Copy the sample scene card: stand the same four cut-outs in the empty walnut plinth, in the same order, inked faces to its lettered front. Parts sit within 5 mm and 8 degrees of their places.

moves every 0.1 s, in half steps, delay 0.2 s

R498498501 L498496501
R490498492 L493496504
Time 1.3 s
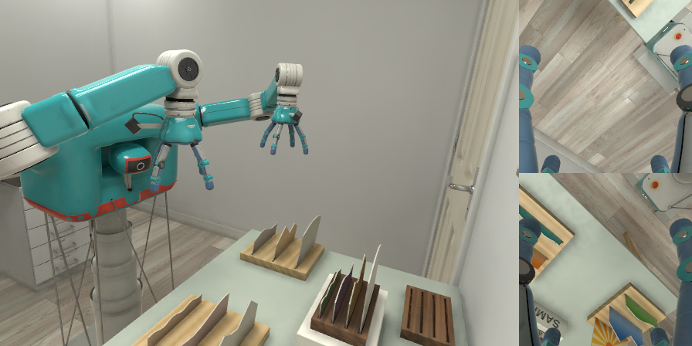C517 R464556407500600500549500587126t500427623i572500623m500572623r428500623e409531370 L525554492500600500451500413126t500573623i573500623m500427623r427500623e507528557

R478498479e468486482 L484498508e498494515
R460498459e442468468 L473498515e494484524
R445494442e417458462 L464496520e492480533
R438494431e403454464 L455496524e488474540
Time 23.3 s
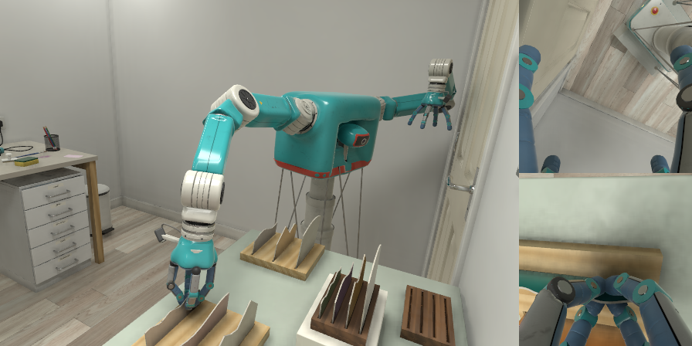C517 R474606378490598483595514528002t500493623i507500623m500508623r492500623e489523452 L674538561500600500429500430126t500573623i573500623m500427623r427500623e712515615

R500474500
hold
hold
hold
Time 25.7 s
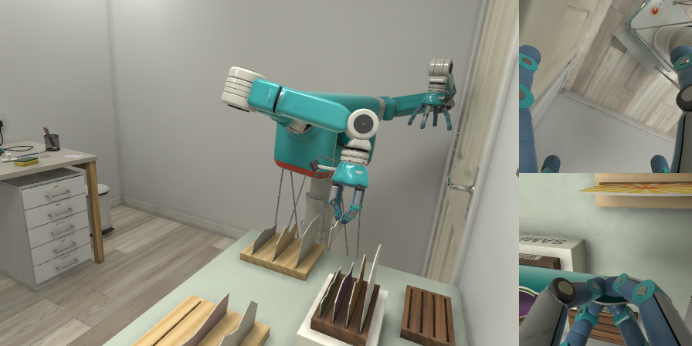C517 R557578418488597480594518527000t500493622i507500623m500507622r493500623e494511451 L674538562500600500429500430126t500573623i573500623m500427623r427500623e712515615

R592530473i477498483r523498484
R578548450i477498483r523498484
R559558433498500501500i477498483r523498484
R546562424i477498483r523498484
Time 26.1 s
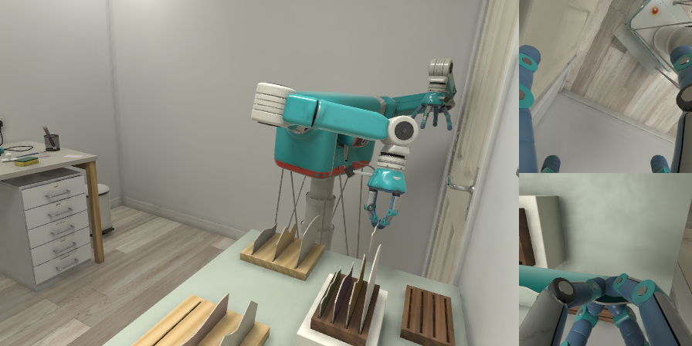C517 R578582415487597479594519527000t500493622i507500623m500507622r493500623e512518441 L674538562500600500429500430126t500573623i573500623m500427623r427500623e712515615

R538564424498498501500i477498483r523498484
R532562432i477498483r523498484
R519552456i477498483r522498484
R507540480i477498483r522498484
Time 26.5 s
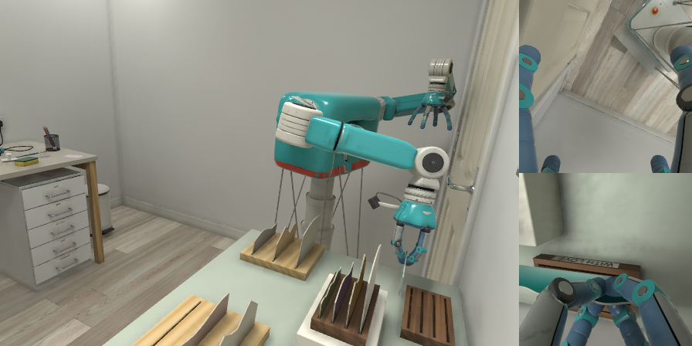C517 R588596400486597478594520528000t500493622i507500623m500507622r493500623e527528437 L674538561500600500429500430126t500573623i573500623m500427623r427500623e712515615

R500520494i477498483r522498484
R498504499498500501500i477498483r522498484
Ri477498483r522498484
R498496501i477498483r522498484
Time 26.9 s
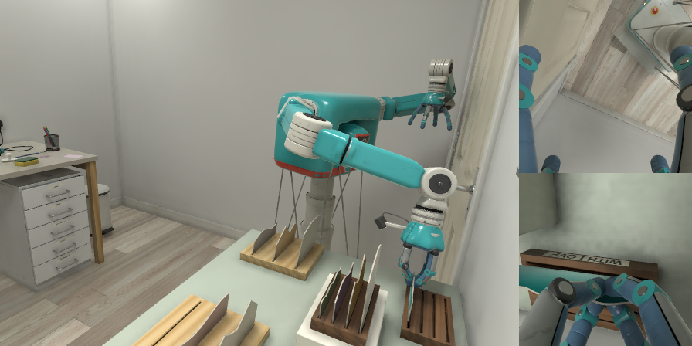C517 R590604395486597478594520528000t500493622i507500623m500507622r493500623e533534436 L674538561500600500429500430126t500573623i573500623m500427623r427500623e712515615

Ri477498483r522498484
R500500500497500497500i477498483r522498484
R502502499495500495500i477498483r522498484
R500506500495500497500i477498483r522498484
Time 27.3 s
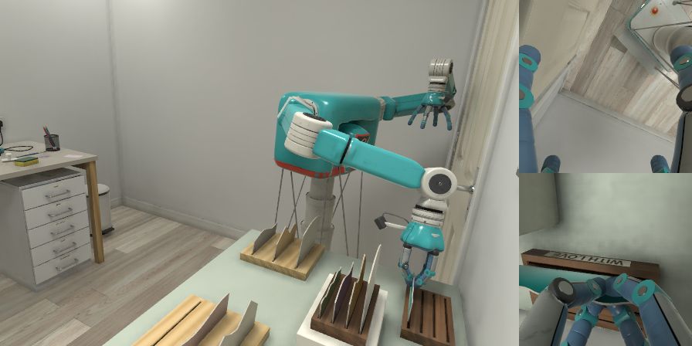C517 R590604395486596477594520528000t500493622i507500623m500507622r493500623e533534436 L674538561500600500429500430126t500573623i573500623m500427623r427500623e712515615

R500506500i477498483r522497484
R501506504i477497483r522497484
R502504506501500498500i477497483r522497484
R501506504505500497500i477497483r522497484
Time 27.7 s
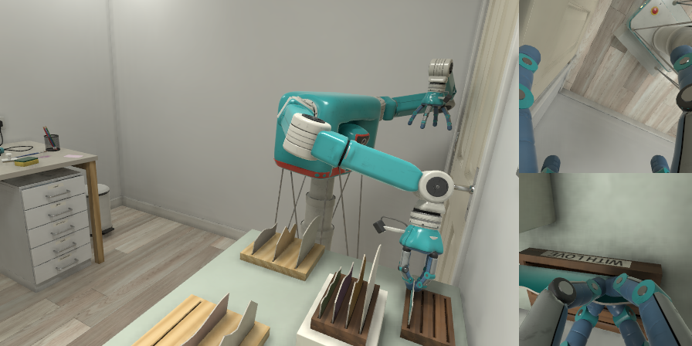C517 R590606395488596475594519527000t500493622i507500623m500507622r493500623e532535436 L674538561500600500429500430126t500573623i573500623m500427623r427500623e712515615

R498506499507500496500i477497483r522497484
R499506496507500496500i477497483r522497484
R499502496i477497483r522497484
Ri477497483r522497484
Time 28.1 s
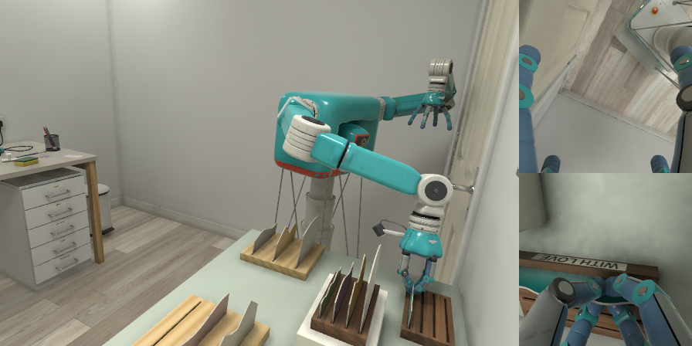C517 R590608395490597478595516528000t500493622i507500623m500507622r493500623e532536436 L674538561500600500429500430126t500573623i573500623m500427623r427500623e712515615

Ri477497483r522497484
Ri477497483r522497484
Ri477497483r522497484
Ri477497483r522497484
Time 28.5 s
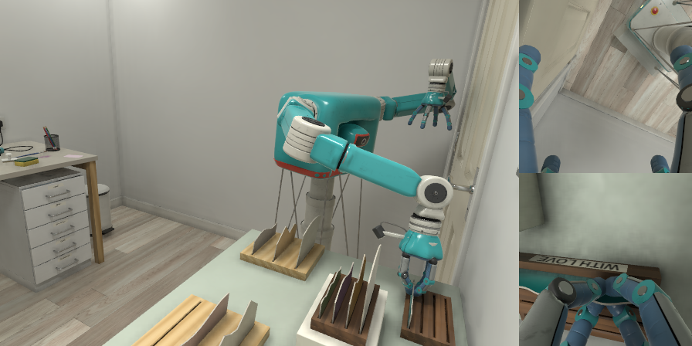C517 R590608395491597480595515528000t500493622i507500623m500507622r493500623e532537437 L674538561500600500429500430126t500573623i573500623m500427623r427500623e712515615

Ri477497483r522497484
Ri477497483r522497485
Rt500515490i477497483r522497485
Ri477497483r522497485
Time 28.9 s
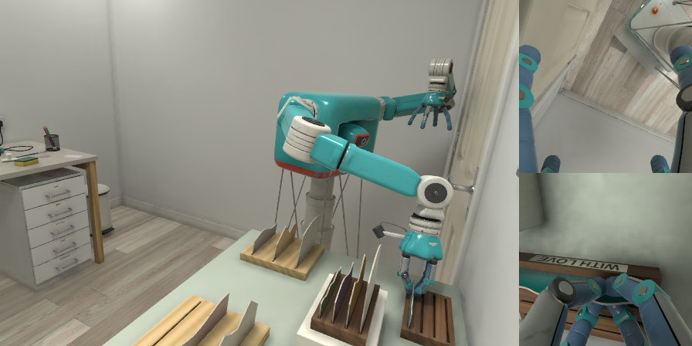C517 R590608395491597479595515528000t500493622i507500623m500507622r493500623e532537437 L674538561500600500429500430126t500573623i573500623m500427623r427500623e712515615

Ri477497483r522497485
Ri477497483r522497485
R500496500i477497483r522497485
Rt500508495i487498492m500489493r512498493
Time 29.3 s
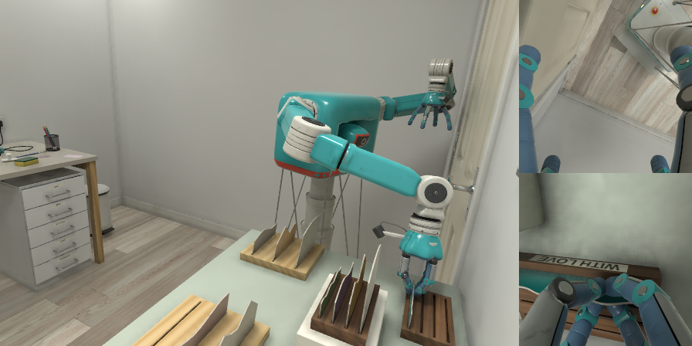C517 R590608395491597479595515528000t500493622i507500623m500507622r493500623e532537437 L674538561500600500429500430126t500573623i573500623m500427623r427500623e712515615

R501498502t500499500i499500500m500499500r501500500
Rt500498500i501500500m500501500r499500500
Rt500498500i502500500m500502500r498500500
R499496502t500497499i503500499m500503499r497500499
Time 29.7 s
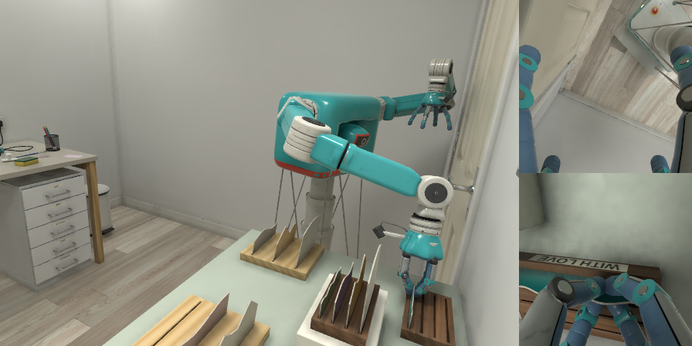C517 R590608395491597479595515528002t500492623i507500623m500508623r492500623e533537437 L674538561500600500429500430126t500573623i573500623m500427623r427500623e712515615

R499494502t500492499i509500499m500508499r491500499
R498482501t500487500i514500499m500513500r486500499
R498464501t500491501i511500500m500510501r489500500e496476499
R496440501i506500501r494500501
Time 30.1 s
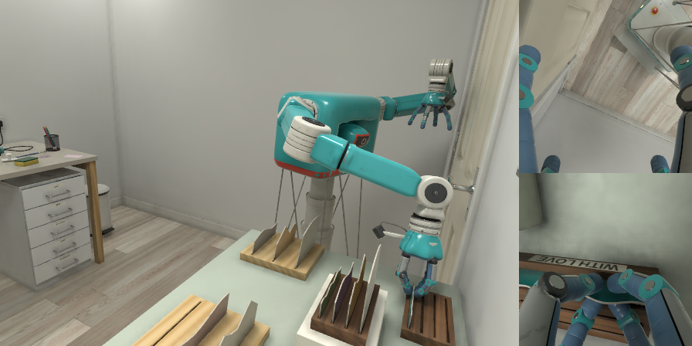C517 R590608395490597479595515528015t500485622i513500622m500513622r487500622e532537437 L674538561500600500429500430126t500573623i573500623m500427623r427500623e712515615

R491414504
R473406513502500499500
R450414530504500499500
R426436542506500498500
